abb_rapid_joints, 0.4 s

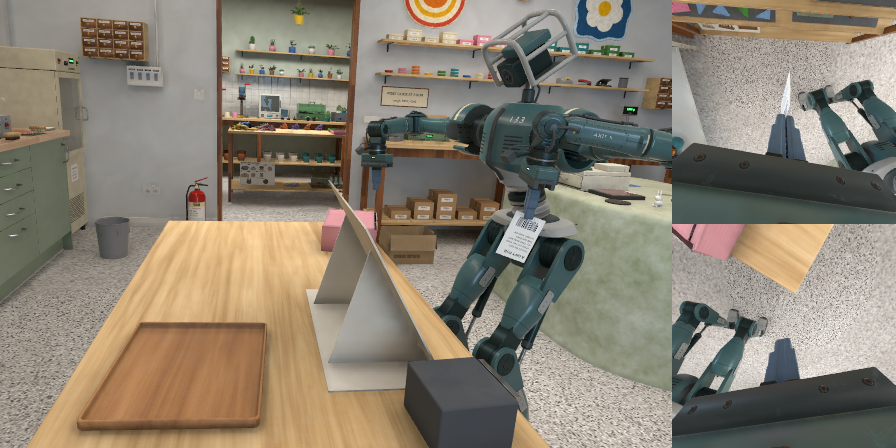R joints 73 88 -77 122 92 -84 7, 341 -368 932, 0 10 -99, 44 -89 -9, 0. L joints 108 86 -99 119 100 -94 7, 350 371 1002, 0 -10 -100, -45 -89 9, 0. Torso joints 385. Base. Camera 1263 1220 1244, -42 -87 -24, -91 42 5
T_ROB_R: MoveAbsJ [72.8,87.9,-76.6,121.5,92.4,-84.0,7.0], vmax, fine, tool0;
T_ROB_R: g_MoveTo 0.0;
T_ROB_L: MoveAbsJ [107.8,86.0,-98.8,118.9,100.1,-94.2,6.8], vmax, fine, tool0;
T_ROB_L: g_MoveTo 0.2;
Set_torso [384.7];
Set_base [0.0,0.0,0.0];

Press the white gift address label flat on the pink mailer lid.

T_ROB_R: MoveAbsJ [73.0,85.5,-75.9,120.2,92.5,-83.1,4.8], vmax, fine, tool0;
T_ROB_R: g_MoveTo 14.0;
T_ROB_L: MoveAbsJ [106.2,79.9,-98.1,124.4,95.6,-89.4,11.8], vmax, fine, tool0;
T_ROB_L: g_MoveTo 0.0;
Set_base [-0.2,-0.2,0.0];
